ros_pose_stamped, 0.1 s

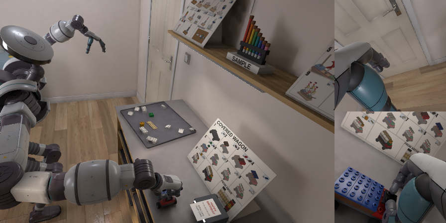R 618 -839 68, 7 -1 -100, 98 -16 8, 6, tips 24 39 133, 26 76 136, 9 54 83. L 600 481 329, 0 0 -100, -98 -18 0, 119, tips 21 14 152, 30 -130 154, 6 -130 154. Camera 269 -1279 866, 46 71 -53, 87 -47 11
right_pose: {position: {x: 0.6184, y: -0.8391, z: 0.0679}, orientation: {x: 0.762, y: 0.647, z: 0.024, w: 0.029}}
right_gripper: {position: 0.0059}
right_thumb: {thumb_x: 0.0237, thumb_y: 0.0388, thumb_z: 0.1334}
right_index: {index_x: 0.0264, index_y: 0.0757, index_z: 0.1357}
right_middle: {middle_x: 0.0088, middle_y: 0.0544, middle_z: 0.0829}
left_pose: {position: {x: 0.5996, y: 0.4809, z: 0.3293}, orientation: {x: -0.767, y: 0.642, z: 0.000, w: 0.000}}
left_gripper: {position: 0.1190}
left_thumb: {thumb_x: 0.0214, thumb_y: 0.0135, thumb_z: 0.1519}
left_index: {index_x: 0.0299, index_y: -0.1296, index_z: 0.1536}
left_middle: {middle_x: 0.0058, middle_y: -0.1302, middle_z: 0.1545}

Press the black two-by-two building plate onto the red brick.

right_pose: {position: {x: 0.6168, y: -0.8376, z: 0.0649}, orientation: {x: 0.765, y: 0.644, z: 0.019, w: 0.025}}
right_gripper: {position: 0.0000}
right_thumb: {thumb_x: 0.0244, thumb_y: 0.0422, thumb_z: 0.1319}
right_index: {index_x: 0.0266, index_y: 0.0727, index_z: 0.1345}
right_middle: {middle_x: 0.0088, middle_y: 0.0549, middle_z: 0.0826}
